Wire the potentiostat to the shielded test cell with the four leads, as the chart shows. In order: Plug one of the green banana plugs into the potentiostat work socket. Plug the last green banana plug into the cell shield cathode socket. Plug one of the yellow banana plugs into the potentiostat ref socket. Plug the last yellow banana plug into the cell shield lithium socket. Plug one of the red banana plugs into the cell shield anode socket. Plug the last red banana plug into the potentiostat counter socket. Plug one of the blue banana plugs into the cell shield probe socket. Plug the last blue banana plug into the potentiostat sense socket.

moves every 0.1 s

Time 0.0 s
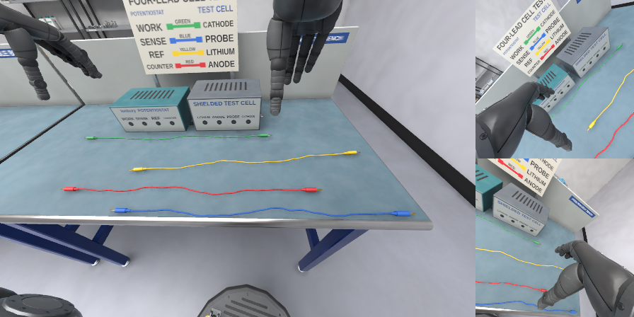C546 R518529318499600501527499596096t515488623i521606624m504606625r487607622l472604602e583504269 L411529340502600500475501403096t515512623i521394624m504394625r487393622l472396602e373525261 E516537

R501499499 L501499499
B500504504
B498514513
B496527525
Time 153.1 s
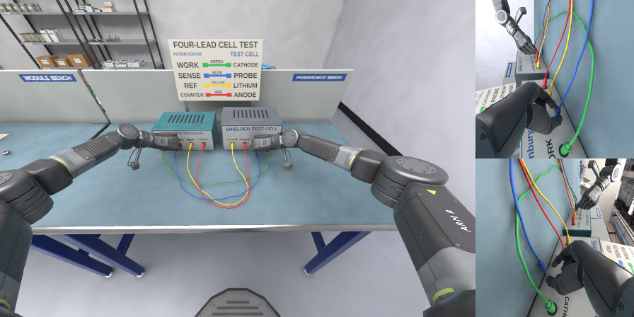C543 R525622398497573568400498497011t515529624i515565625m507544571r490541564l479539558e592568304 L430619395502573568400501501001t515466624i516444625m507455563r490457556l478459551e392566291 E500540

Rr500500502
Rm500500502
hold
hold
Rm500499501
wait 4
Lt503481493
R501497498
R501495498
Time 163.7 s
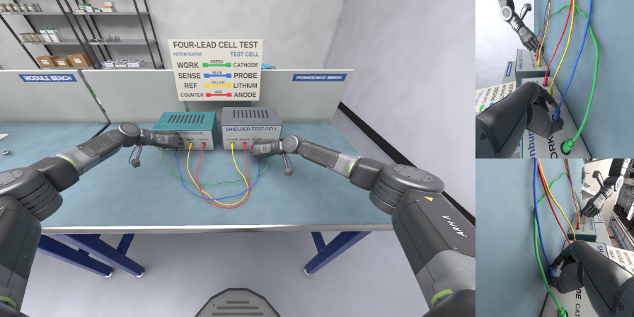C543 R525627395494572569400498493004t515533624i515561626m507543574r490541566l479539559e593573303 L430619398502573568400501502014t514473624i516433625m506457574r490460566l479461560e395567293 E500540

Rt500504500i501493500
Rt501500500i500497499
Rt500504498i501493497m500500499r500500499l500500499
Rt501509497i502490496m500500497r500500497l500500497
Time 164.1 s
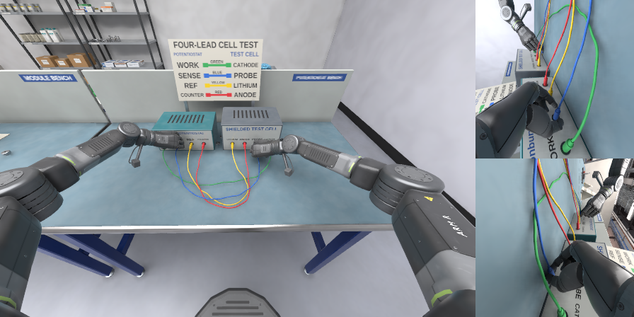C543 R525627395494572569400498493002t515533624i516558626m507543574r490541566l479539559e593573303 L430619398502573568400501502014t514473624i516433625m506457574r490460566l479461560e395567293 E500540

R501500499l501500497
Rm500500497r500500497
Ri501492497m500500497r500500497l501501498
Rm500500497l500500498
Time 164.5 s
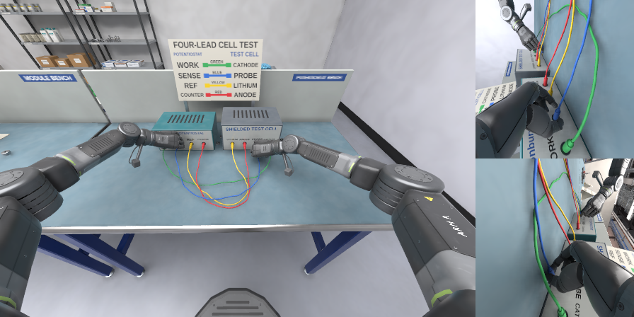C543 R525627395494572569400498493001t515534624i516557625m507543570r490541562l479539556e593573303 L430619398502573568400501502014t514473624i516433625m506457574r490460566l479461560e395567293 E500540

Rm500500497r500500497l500500498
Rm500500497l500500498
Rm500500497r500501497l500501498
hold
Rt501512496i502487496m500501497l500501498
Rt501515495i502485494r499501499
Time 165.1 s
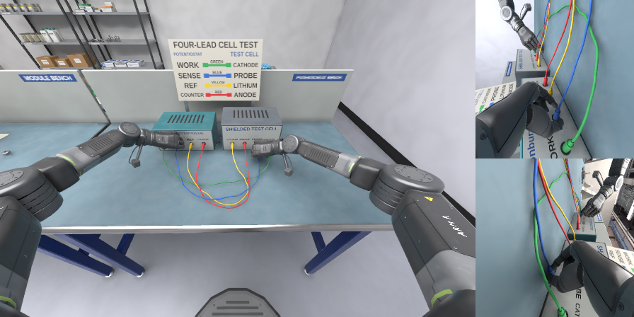C543 R525627395494572569400498493001t515534624i516557625m507544565r490541558l479541552e593573303 L430619398502573568400501502014t514473624i516433625m506457574r490460566l479461560e395567293 E500540

Ri503485494r499501499l500501499
Ri503484494
Rt502515495r500501499
hold
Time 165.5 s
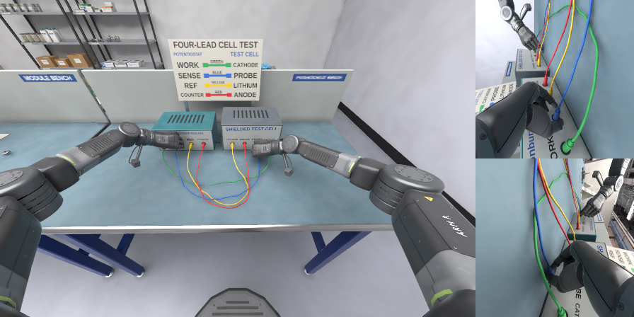C543 R525627395494572569400498493001t515535624i516557625m507545563r490542557l478541551e593573303 L430619398502573568400501502014t514473624i516433625m506457574r490460566l479461560e395567293 E500540

hold
hold
R501498497
R501495495
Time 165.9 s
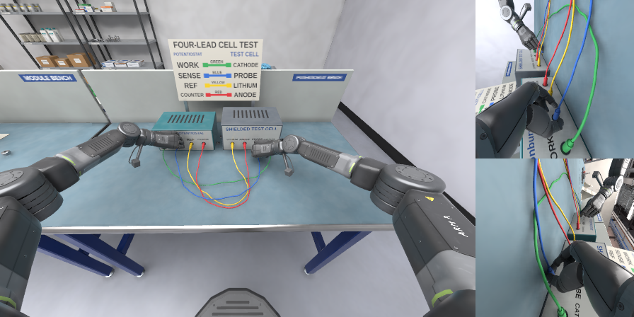C543 R525627394494572569400499493001t515535624i516556625m507545563r490543556l478542551e594573303 L430619398502573568400501502014t514473624i516433625m506457574r490460566l479461560e395567293 E500540

R501492495
R500490497500501500500t501511497i501490497m500501499
R500490498500502500500t501507498i501494498e501490502
R499491498m499500500e501490501
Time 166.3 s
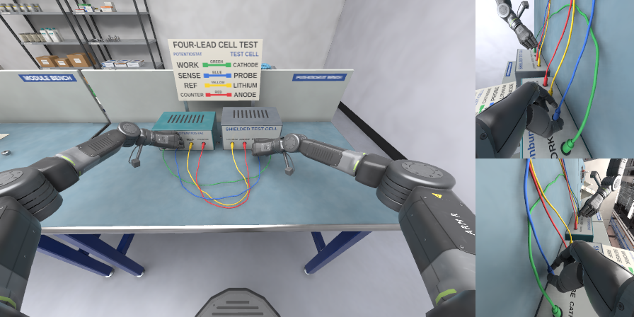C543 R525624393496572569400499495002t515535624i516557626m507546563r490543556l478542551e595570303 L430619398502573568400501502014t514473624i516433625m506457574r490460566l479461560e395567293 E500540

R500491499500502501500t501506498m500499501e501492501
R500491498r500500501
R500491499500502500500
R500492498
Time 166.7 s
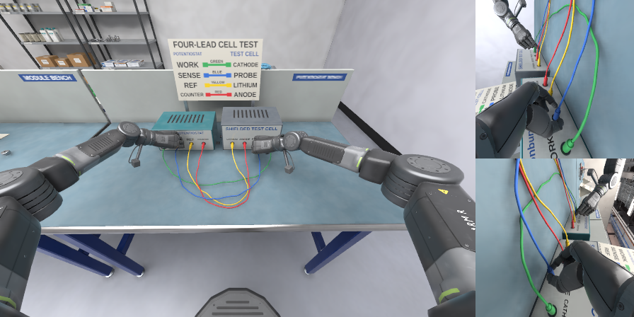C543 R525621393497572569400498497002t515534624i517557626m507545564r490543557l478542551e596566303 L430619398502573568400501502014t514473624i516433625m506457574r490460566l479461560e394567293 E500540

R499490498501501500500
R500491498500502500500
R501494499
hold
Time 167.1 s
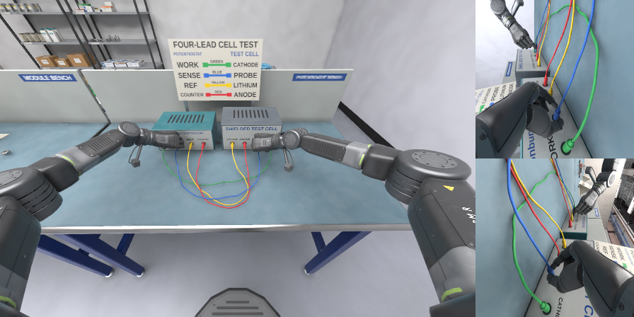C543 R525618393498573569400498499002t515534624i517557626m507545564r490543557l478542551e596563303 L430619398502573568400501502014t514473624i516433625m506457574r490460566l479461560e394567293 E500540

R500499499
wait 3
R500498499
R500497500
R500496500
R500497501
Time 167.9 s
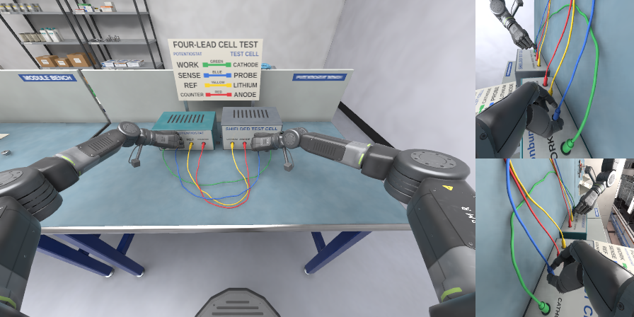C543 R524618393498573569400498499002t515534624i517557626m507545564r490543557l478542551e596563303 L430619398502573568400501502014t514473624i516433625m506457574r490460566l479461560e394567293 E500540

R500498501
R501499501
R501499501
R500499501
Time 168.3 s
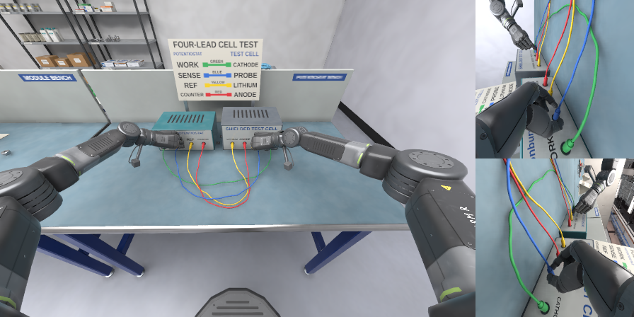C543 R525617395498573569400498499002t515534624i517557626m507544564r490543557l478542551e595563304 L430619398502573568400501502014t514473624i516433625m506457574r490460566l479461560e394567293 E500540

R499499501
R500499502
R501499502
R501498502
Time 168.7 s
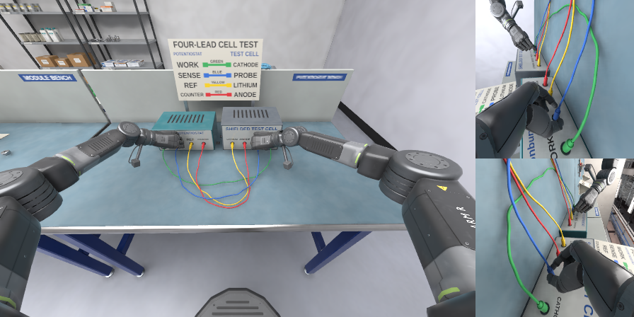C543 R524618396498573569400498499002t515534624i517557626m507545564r490543557l478542551e594564304 L430619398502573568400501502014t514473624i516433625m506457574r490460566l479461560e395567293 E500540

R500498501
hold
hold
hold
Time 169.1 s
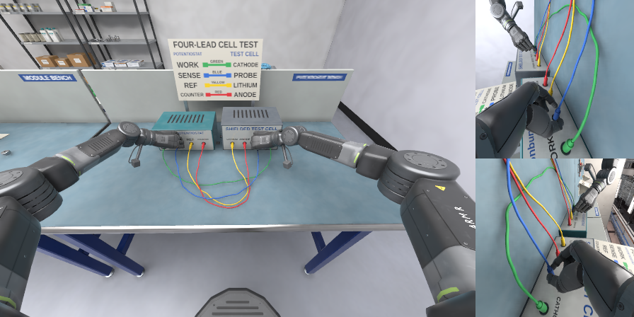C543 R524617396498573569400498499001t516534624i517557626m507545564r490543557l478542551e594564304 L430619398502573568400501502014t514473624i516433625m506457574r490460566l479461560e394567293 E500540

R501499500t502511497i501490497m500500501l500500501
R501499501t502513496i501488496m499500500r500500499
R501499502l501500500
R502499503t501514496i502486495
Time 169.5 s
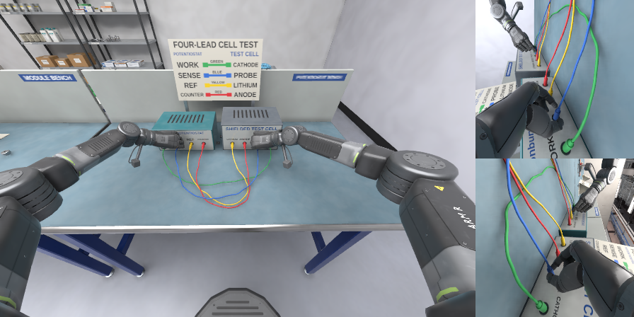C543 R524617397498573569400498499001t517535624i516557626m506544564r490543557l478542552e593565304 L430619398502573568400501502014t514473624i516433625m506457574r490460566l479461560e395567293 E500540

R502499504t501516494i503483493m500501499l500500499
R502498504t501519493i503480492
R502498503t502522491i504478490
R502499503t502524490i505476489
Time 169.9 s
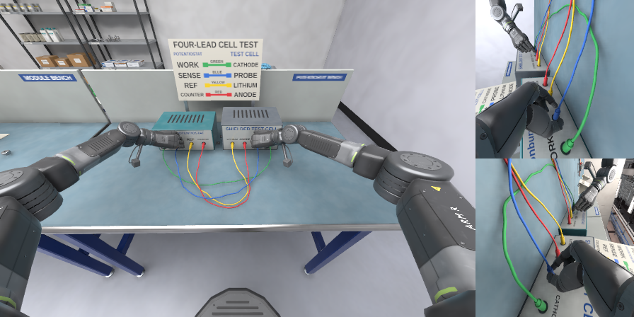C543 R525617398498573569400498499000t516536624i516557626m506545563r490543556l478542551e593565305 L430619398502573568400501502014t514473624i516433625m506457574r490460566l479461560e395567293 E500540

R502499503t502526489i505473487
R502499504
R503499505
R503499505
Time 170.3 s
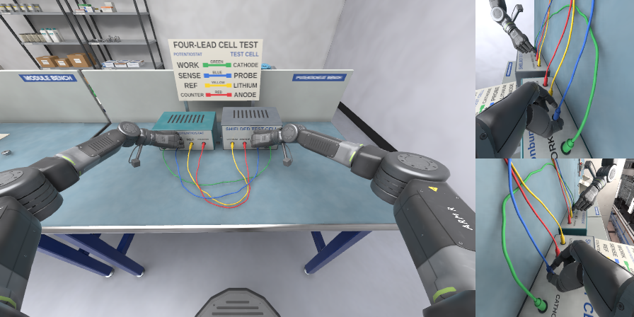C543 R525617399498573568400498499000t517536624i517556626m506545563r490543556l478542551e592566306 L430619398502573568400501502014t514473624i516433625m506457574r490460566l479461560e395567294 E500540

R503499506
R503499507
R504499508
R503500507
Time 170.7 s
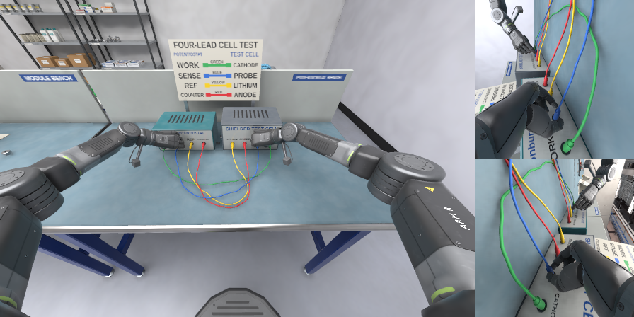C543 R525617401498573568400498499000t517536624i517556626m506545563r490543556l478542551e590567306 L430619398502573568400501502014t514473624i516433625m506457574r490460566l479461560e395567294 E500540

R503500505
hold
hold
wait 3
R503500502t500521491i503477489r500501499
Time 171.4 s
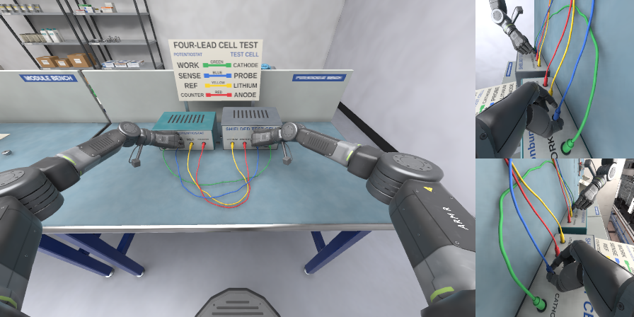C543 R525617401498573568400498499000t517536624i517556626m506545563r490543556l478542551e590567306 L430619398502573568400501502014t514473624i516433625m506457574r490460566l479461560e395567294 E500540

R502500499t499518493i502480492
R502500498t499515494i502483493
R501500496t499514495i501484493
Rt500512496i500485494
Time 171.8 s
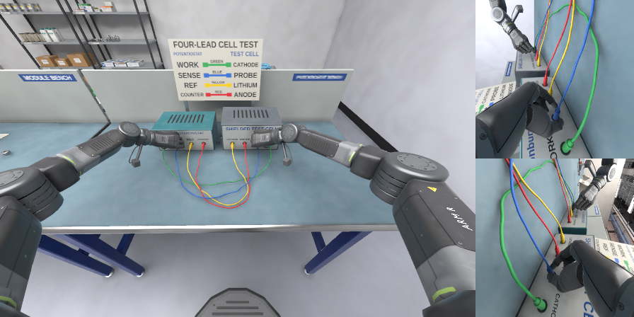C543 R525617399498572569400498499001t516536624i517557626m506545563r490543556l478542551e591566305 L430619398502573568400501502014t514473624i516433625m506457574r490460566l479461560e395567293 E500540

Rt500510497i500488495
Rt501511497i501487496
Ri502487495
Rt501507498i501491497
Rt501504499i501494498m500499501r500499501
Rt501505499i501493498l501500501
Rt501504499i501494498m500499502r500499502l501499502
Rm500500502
Rt501502499i501497499m500500501
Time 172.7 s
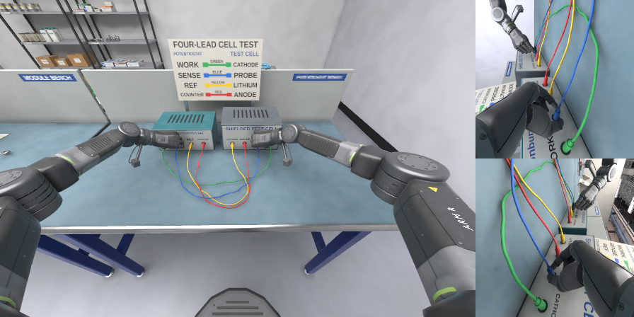C543 R525617399498572569400498499001t515535624i516558626m506544565r490542558l478541553e592566305 L430619398502573568400501502014t514473624i516433625m506457574r490460566l479461560e395567293 E500540

Rt500499500i500499500m500500499r500500499l500501499
Ri500501500
Rt500498500i500501500
Rt500498500i500502500
R501499499t500497500i499503500
Rt500493500i499508499m500499503r500499502l500499501
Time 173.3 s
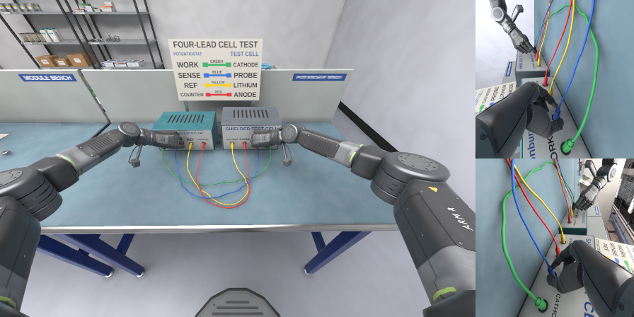C543 R525618399498573569400498499006t515532624i516561626m506544564r490542557l478542552e592566305 L430619398502573568400501502014t514473624i516433625m506457574r490460566l479461560e395567293 E500540

Rt500495500m500499505r500499504l501497503
Rl501498505
Ri500501500r500498504l500500504
Rm500500502r500499505l500500503
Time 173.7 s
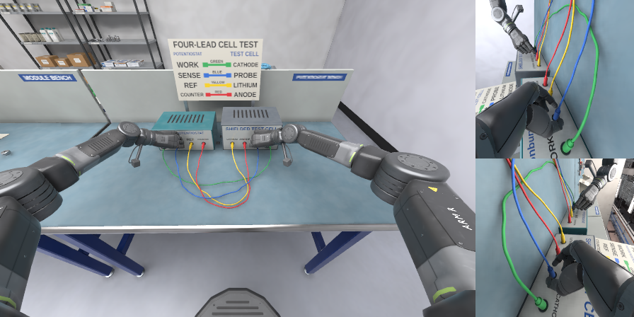C543 R525618399498573569400498499013t515527624i515568625m506543569r490541561l479539556e592566305 L430619398502573568400501502014t514473624i516433625m506457574r490460566l479461560e394567293 E500540

Rm500500502
Rm500500502r500501503l500500502
Rm500500502l500500502
Rm500500502
R501497498m500500502l501500501 L501497498
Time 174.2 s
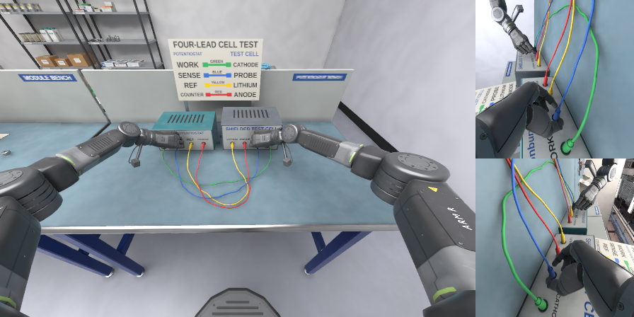C543 R525617399498573569400498499013t515527624i515568625m506543571r490541566l478539559e592566305 L430619398502573568400501502014t514473624i516433625m506457574r490460566l479461560e395567293 E500540

R501489497m500500502e502490500 L501489497
R501481495 L501481496
R501477493m500501502 L501477493
R501479491 L501479491
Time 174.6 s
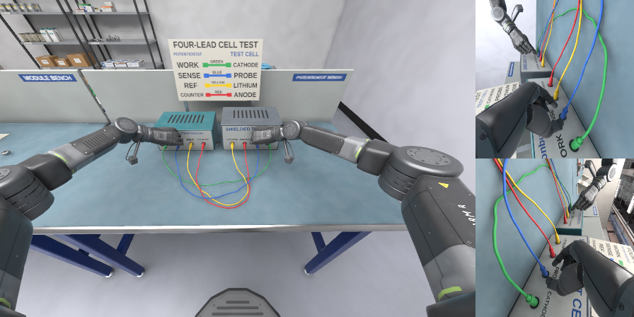C543 R525612398498572569400498499013t515527624i515568625m507543573r490541566l479539559e594561304 L430613396502573568400501502014t514473624i516433625m506457574r490460566l479461560e392564291 E500540

R501480489 L500481489e490487492
R500482485 L500483487
R501484482 L500483483
R501486481 L501485481
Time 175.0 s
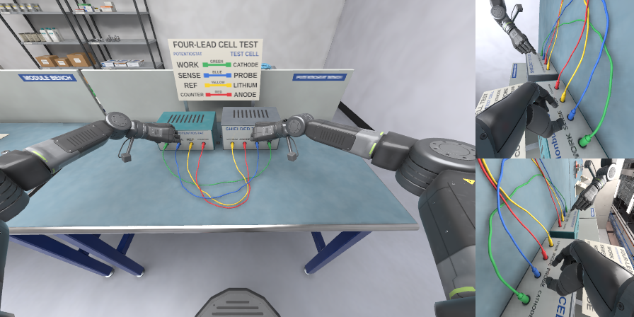C543 R525604392498572569400498499014t515527624i515568625m507544574r490541566l479539559e599555302 L430606391502573569400501501014t514473624i516433625m506457574r490460566l479461560e387558287 E500540

R501491487 L502491486
hold
hold
hold
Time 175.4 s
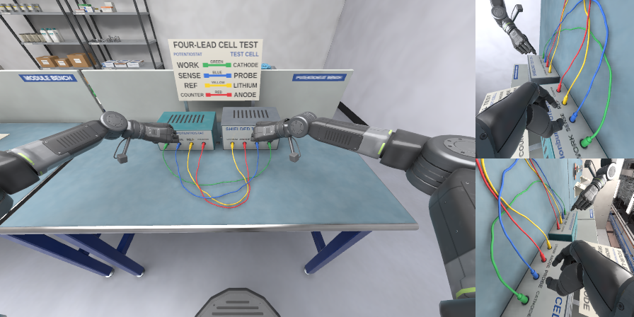C543 R525602390498572569400498499014t515527624i515568625m507544574r490541566l479539559e601553301 L430604388502573568400501501014t514473624i516433625m506457574r490460566l479461560e385557285 E500540

hold
hold
hold
hold
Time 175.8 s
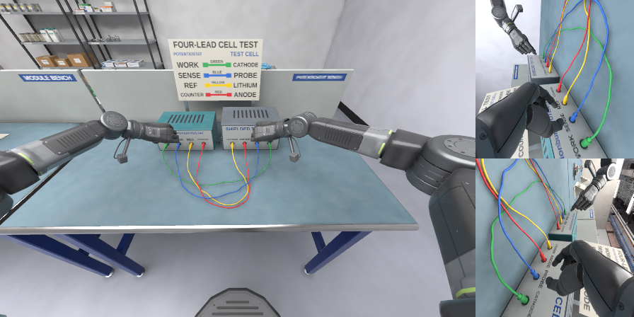C543 R525602390498573569400498499014t515527624i515568625m507544574r490541566l479539559e601553301 L430604388502573568400501502014t514473624i516433625m506457574r490460566l479461560e384557284 E500540

R510494491500503500500t501496500i500503500e508487494 L494493492500497500500t501504500i500496500
R520488484500505500500t501491500i500509500 L489488484500494500500t501510500i500490500
R524484480501506500500t500486500i500514500 L486484480501493500500t500515500i499485500
R524487479500507500500t500483500i500516500 L487485480501493500500t500517500i500483500
